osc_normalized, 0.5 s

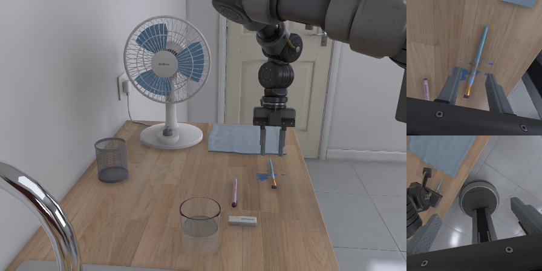R 469 -40 382, 0 0 -100, 0 -100 0, 110. L 445 166 56, -16 16 -97, -71 -71 0, 38. Camera -188 933 507, 71 -59 -38, -63 -77 0

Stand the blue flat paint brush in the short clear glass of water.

[0.000, 0.000, 0.000, 0.000, 0.000, 0.000, -1.00, -0.006, 0.001, -0.050, 0.001, 0.007, 0.001, 0.31]
